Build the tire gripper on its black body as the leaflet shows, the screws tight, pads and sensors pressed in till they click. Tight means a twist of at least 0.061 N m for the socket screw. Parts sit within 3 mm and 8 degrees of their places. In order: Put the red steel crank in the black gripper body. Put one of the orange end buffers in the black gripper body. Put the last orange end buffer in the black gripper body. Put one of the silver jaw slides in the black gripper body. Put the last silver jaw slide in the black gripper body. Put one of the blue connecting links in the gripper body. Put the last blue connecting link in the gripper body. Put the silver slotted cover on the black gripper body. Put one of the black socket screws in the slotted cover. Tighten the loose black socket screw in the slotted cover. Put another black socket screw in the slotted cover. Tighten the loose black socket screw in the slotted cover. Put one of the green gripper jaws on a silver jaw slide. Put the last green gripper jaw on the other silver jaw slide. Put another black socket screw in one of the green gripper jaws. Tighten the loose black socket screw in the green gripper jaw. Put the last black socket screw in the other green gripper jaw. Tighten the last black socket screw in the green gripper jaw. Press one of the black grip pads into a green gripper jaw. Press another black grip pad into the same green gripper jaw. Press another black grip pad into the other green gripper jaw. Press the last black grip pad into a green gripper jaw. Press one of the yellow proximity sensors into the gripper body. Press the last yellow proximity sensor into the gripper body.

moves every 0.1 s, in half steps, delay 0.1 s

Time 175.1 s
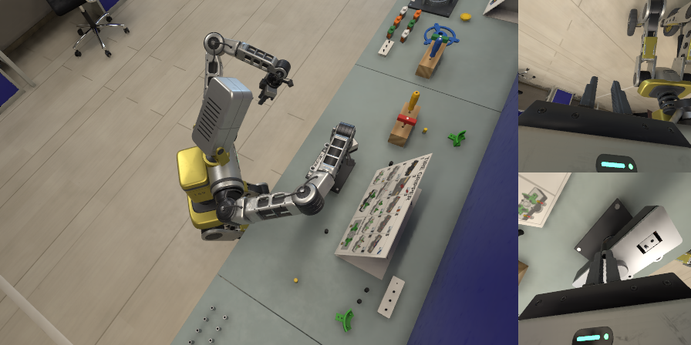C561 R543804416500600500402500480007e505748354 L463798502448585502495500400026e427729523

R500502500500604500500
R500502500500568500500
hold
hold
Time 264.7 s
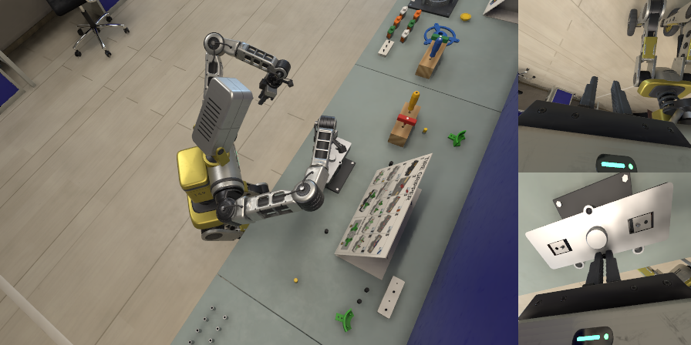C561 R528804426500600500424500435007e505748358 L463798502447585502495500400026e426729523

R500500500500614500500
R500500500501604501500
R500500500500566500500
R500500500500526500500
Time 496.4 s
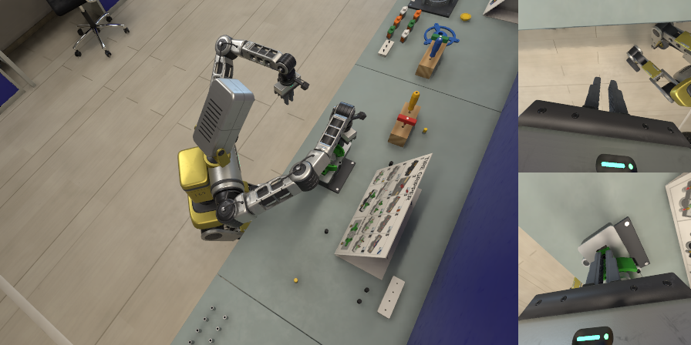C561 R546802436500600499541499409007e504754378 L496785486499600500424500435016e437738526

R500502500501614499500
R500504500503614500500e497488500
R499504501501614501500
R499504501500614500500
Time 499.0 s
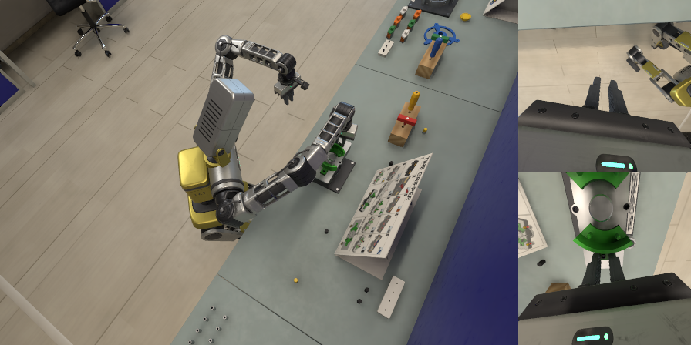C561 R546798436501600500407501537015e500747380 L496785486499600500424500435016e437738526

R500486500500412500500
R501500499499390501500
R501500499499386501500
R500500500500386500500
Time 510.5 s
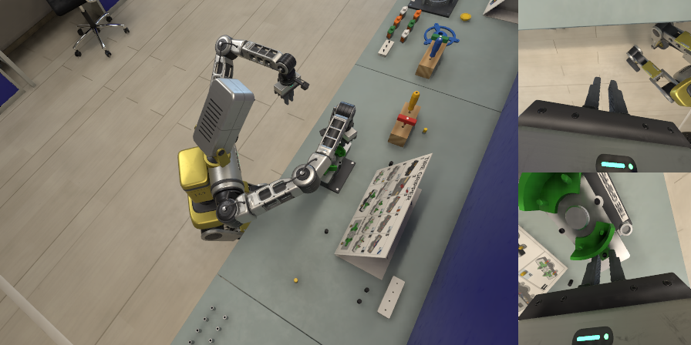C561 R546802436500600500442500581016e506759377 L496785486499600500424500435016e437738526

hold
R500500500500500500484
hold
hold
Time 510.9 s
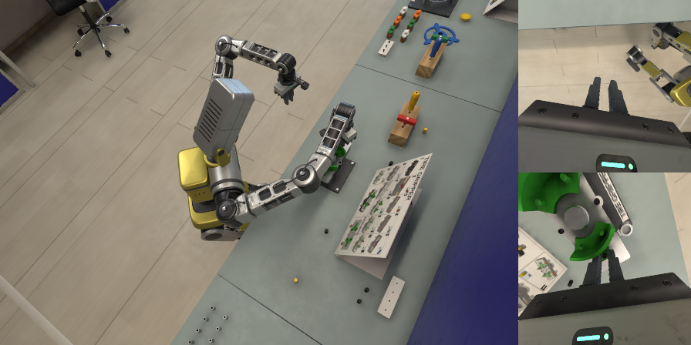C561 R546802436500600500442500581007e506759377 L496785486499600500424500435016e437738526

hold
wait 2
R500500500500546500500
R500500500500592500500e497490503
R500500500500612500500
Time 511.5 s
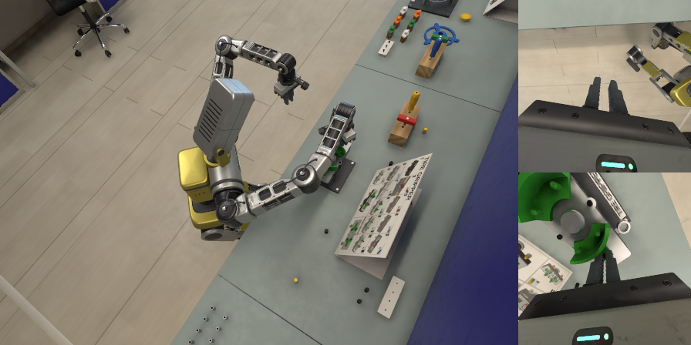C561 R546802436500600500471500596006e506758377 L496785486499600500424500435016e437738526

R500500500500612500500
R500500500500614500500
R500500500499614499500
R500500500499614499500
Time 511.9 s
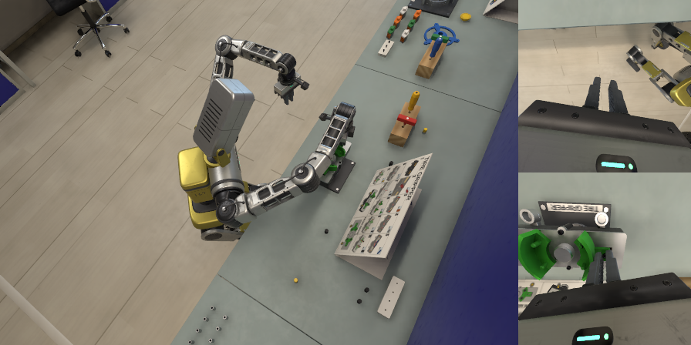C561 R546802436500600499551500586007e505757378 L496785486499600500424500435016e437738526

R500500500500612500500
R500500500500612500500
R500500500500614500500
R500500500501614499500
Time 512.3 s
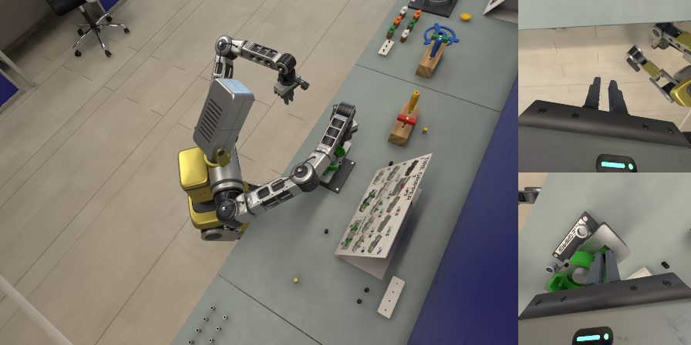C561 R546802436500600499598500521007e505756378 L496785486499600500424500435016e437738526

R500500500501614499500
R500500500500614500500e496486504
R500500500500614500500
R500500500499612499500
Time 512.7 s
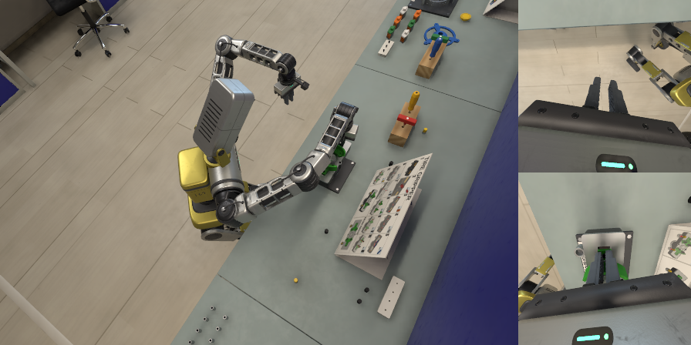C561 R546802436500600500581500442006e504754378 L496785486499600500424500435016e437738526

R500500500500614500500
R500500500500614500500
R500500500500614500500
R500500500499612499500
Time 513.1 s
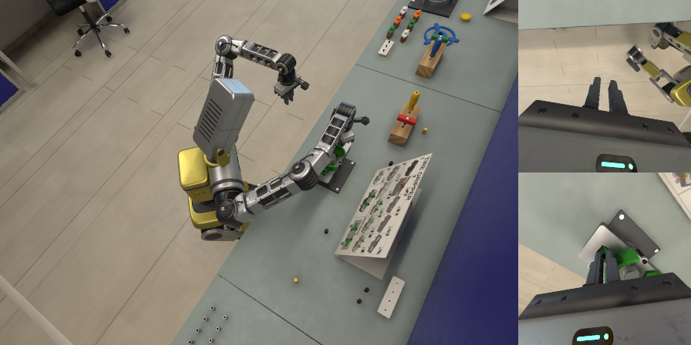C561 R546802436500600500511500401006e504752378 L496785486499600500424500435016e437738526

R500500500499612499500
R500500500500614500500
R500500500500614500500
R500500500499614499500
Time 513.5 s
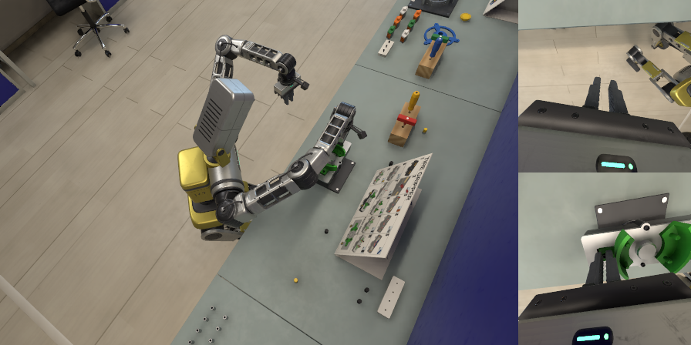C561 R546802436500600500434500424007e503751379 L496785486499600500424500435016e437738526

R500500500499614499500
R500500500500612500500
R500500500500606500500e491486505
R500500500500568500500
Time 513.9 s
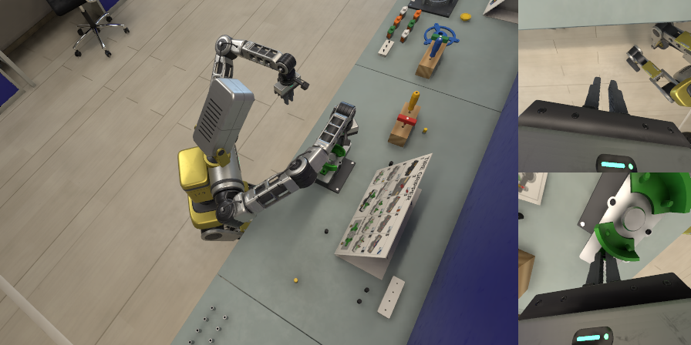C561 R546802436500600499400500495007e502749379 L496785486499600500424500435016e437737526

R500500500500526500500
hold
hold
R500500500500500500515
R500500500500500500509
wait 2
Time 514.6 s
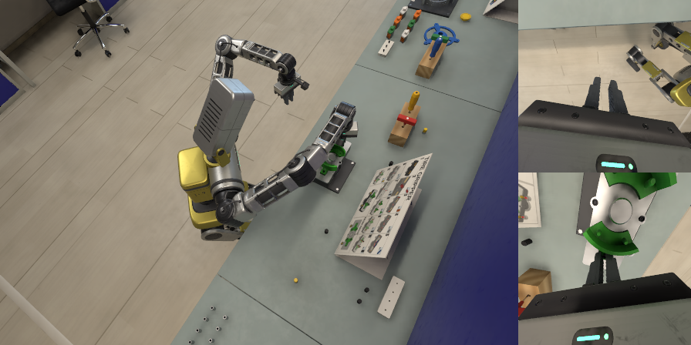C561 R546802436500600499400500507007e501748380 L496785486499600500424500435016e437737527

hold
hold
R500494500
R500470500
R499448501
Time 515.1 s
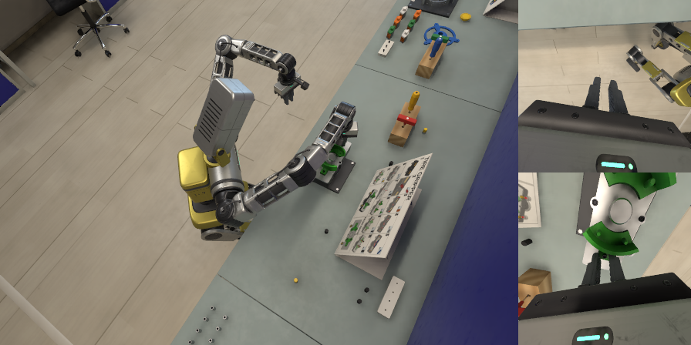C561 R546801436500600499400500507016e501747380 L496785486499600500424500435016e437737527

R499460501
R500486500
hold
hold
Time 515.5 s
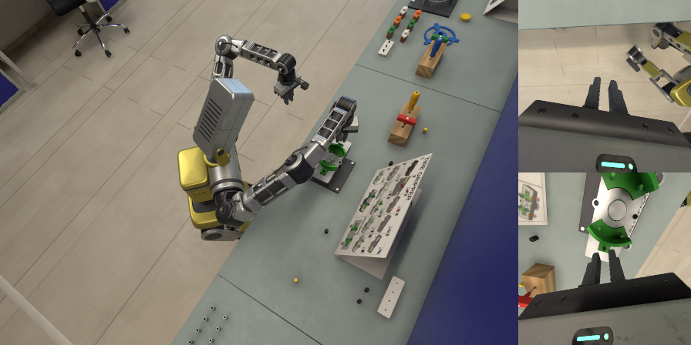C561 R546794436500600499400500507016e500746381 L496785486499600500424500435016e437737527

hold
R492478467500506500519
R483460431500512500500
R477464407501516499500
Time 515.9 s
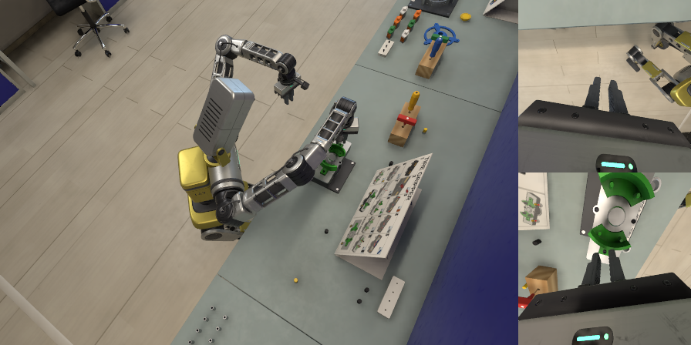C561 R544790429500600499401500511035e500741373 L496785486499600500424499435016e437737527

R475484401500516500500
R473496397500514500500
R472498395501514501500
R472500395500516503500
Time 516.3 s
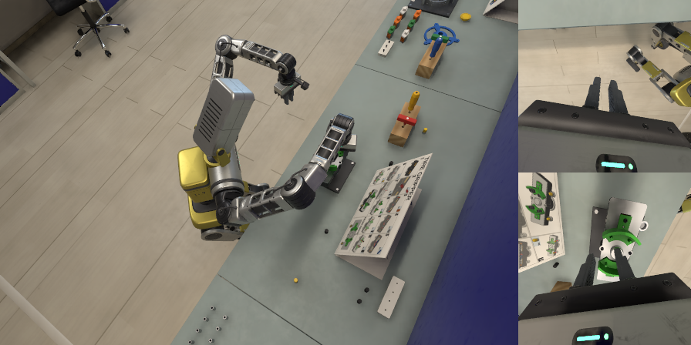C561 R539788408501600500402501522035e497734348 L496785486499600500424499435016e437737527

R475500396499516501500
R475500396499514501500
R473500394499514501500
R475500396499516501500
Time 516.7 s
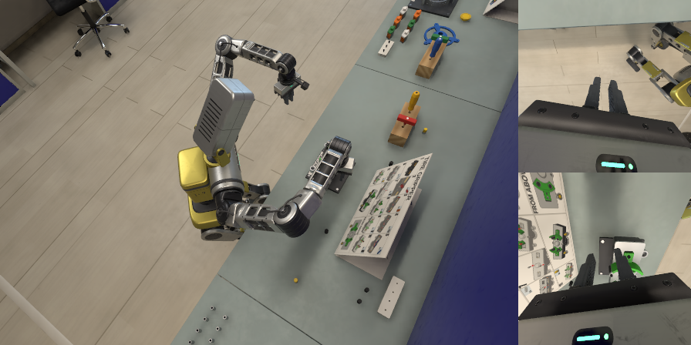C561 R533788385500600500406500533035e490734327 L496785486499600500424499435016e437737527

R478500396500516500500e453512419
R485500395500514500500
R492500393499514501500
R500500394499514501500
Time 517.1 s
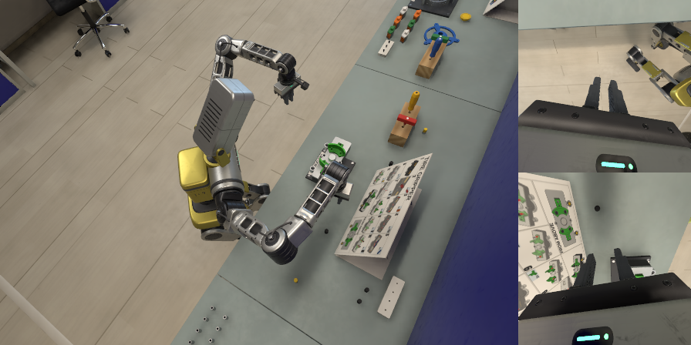C561 R529788363500600500410500543035e480739310 L496785486499600500424499435016e437738527

R507500393499514501500
R516500393499516501500
R523500395499516501500
R527500396500514500500
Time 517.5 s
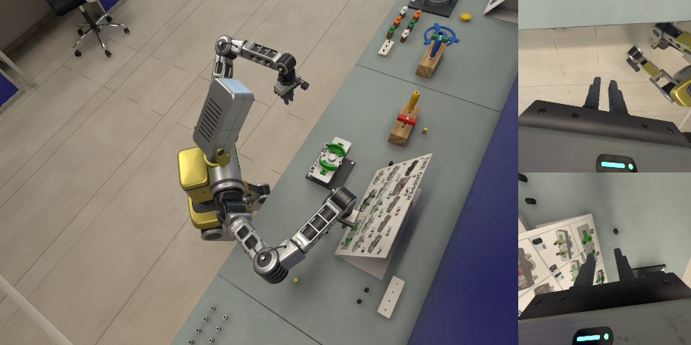C561 R532788340500600500415500553035e473746300 L496785486499600500424500435016e437738527

R529500395499514499500
R529500395497516500500
R528500398499516501500
R530500397500516500500
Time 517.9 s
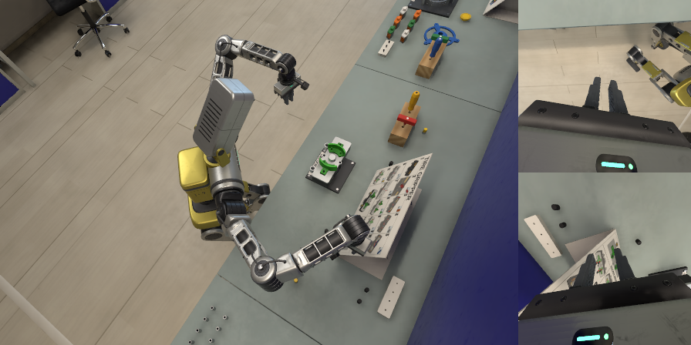C561 R538788318500600501422499562035e471751297 L496785486499600500424500435016e437738526

R530502397499514499500
R528508398499514499500
R528520401497516500500
R526544413497516500500
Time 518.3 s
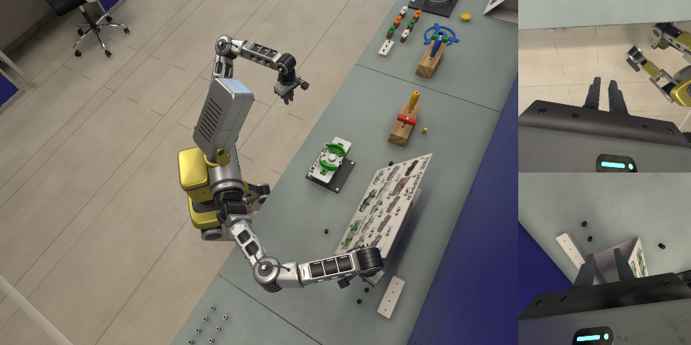C561 R544791296500600501429499571035e474753298 L496785486499600500424500435016e437738526

R523570430499514499500e518532499
R515590457499514499500e509548489
R508600476499514499500
R505594493499514499500
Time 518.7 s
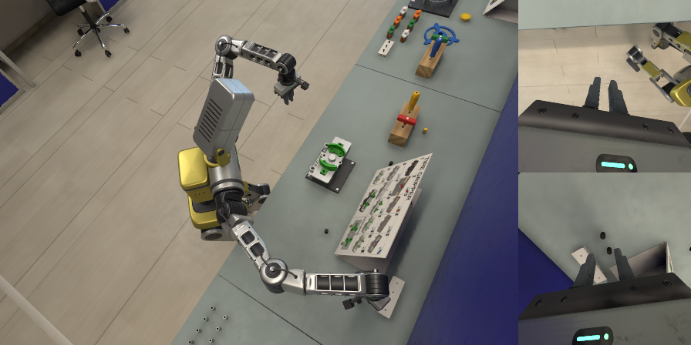C561 R547808285500600500437500578035e476761296 L496785486499600500424500435016e437738526

R501580499499512499500
R501560501500508500500e499530493
R500540500e499520496
R500520500500502500500
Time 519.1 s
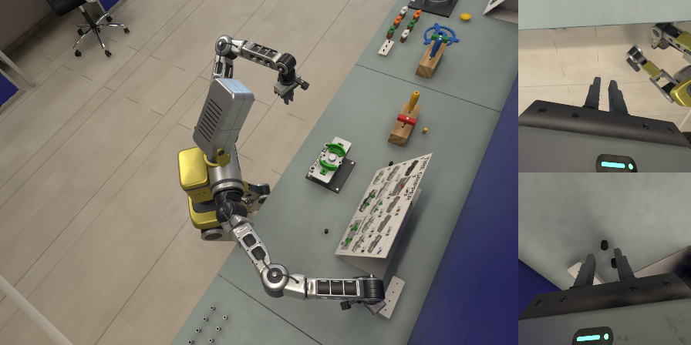C561 R547822285500600500442500582035e476767295 L496785486499600500424500435016e437737526

hold
hold
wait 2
R499514501
R499528501
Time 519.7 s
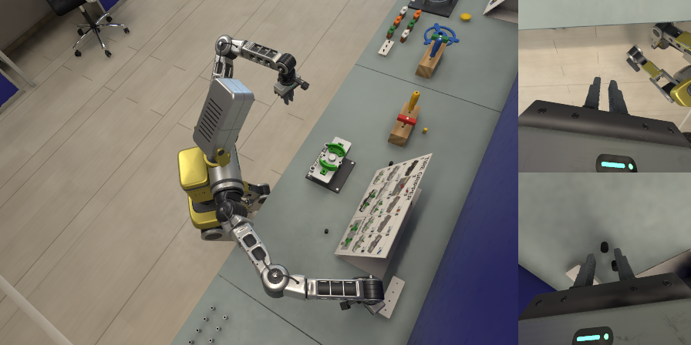C561 R547823285500600500443500582035e475767295 L496785486499600500424500435016e437737527

R499530501
R499520501
hold
hold
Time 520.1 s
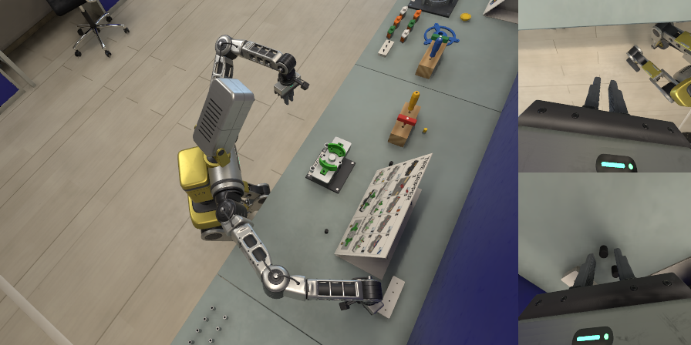C561 R547828286500600500442500582035e475769294 L496785486499600500424500435016e437737527

hold
R500500500501500499465
hold
hold
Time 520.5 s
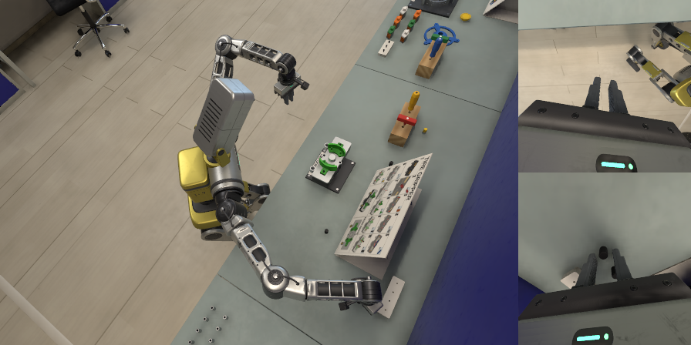C561 R547828285501600501443500582014e475769294 L496785486499600500424500435016e437737527

hold
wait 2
R500484500
R500464500499498501500
R500432500500494500500
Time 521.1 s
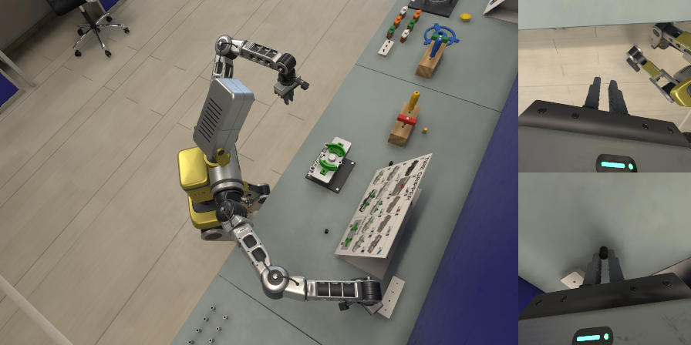C561 R547826285500600501442500582014e475768294 L496785486499600500424500435016e437737526

R500404500500490500500
R500390500500486500500
R498390504499484501500
R492396518499484501500
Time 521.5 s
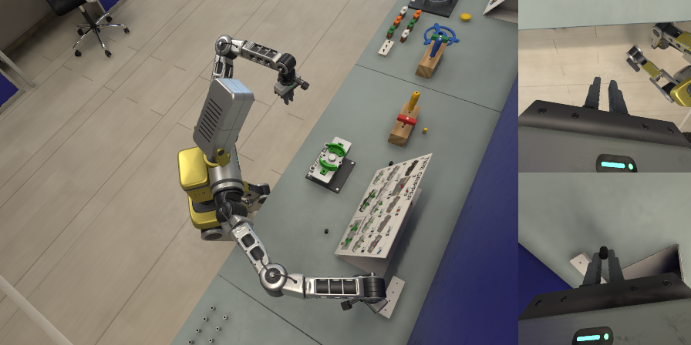C561 R546803286501600500435500576014e476762296 L496785486499600500424500435016e437737526

R484404536500484500500
R473424563500484500500e482474498
R465448583500484500500e478484491
R459474594501486501500e477498486
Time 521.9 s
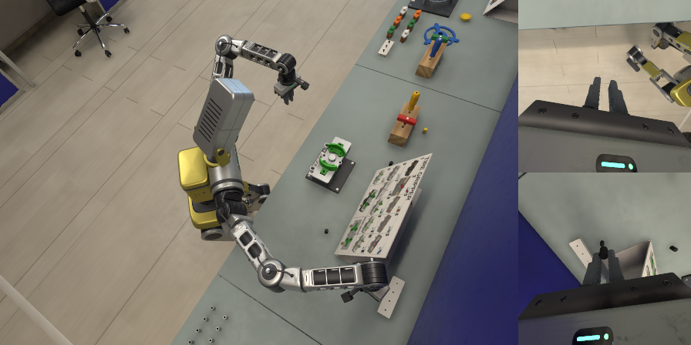C561 R542787296501600500427501568014e473756296 L496785486499600500424500435016e437738526

R458492599501486501500
R457500601501484501500
R457502604501484501500
R457502604501484501500
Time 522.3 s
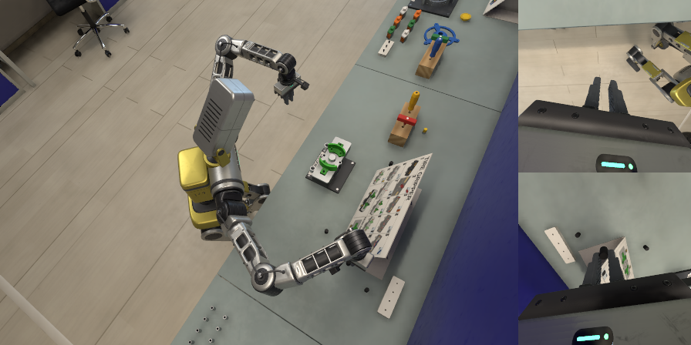C561 R534785317501600499420501560014e470757294 L496785486499600500424500435016e437737526

R460502604501484501500
R466502608501484501500e514480515
R473502609501486501500e523470525
R482502611503486500500e531466534
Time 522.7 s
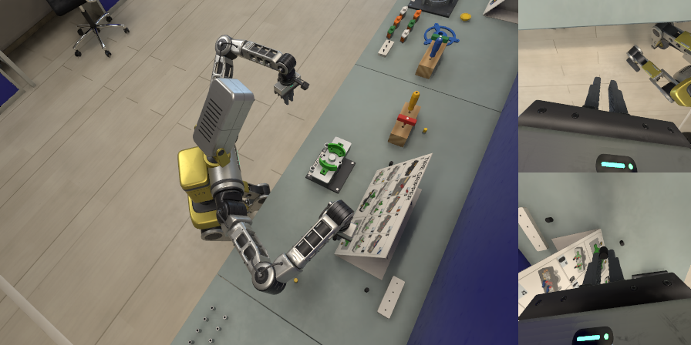C561 R526785339501600499413501550014e473753297 L496785486499600500424500435016e437738526

R492502613503484500500e538460544
R504502613501484501500e540448558
R511502612501484501500e542448570
R518502611503484500500e546460574
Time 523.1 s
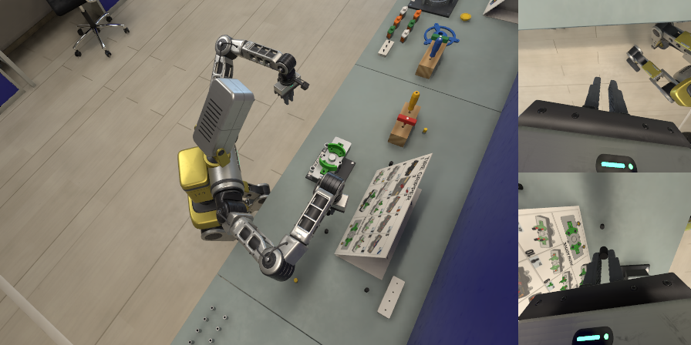C561 R525785362500600499408501539014e482743309 L496785486499600500424500435016e437738526

R522502610503484500500e549470580
R525502610503486500500
R525502610503486500500
R525502610501484499500
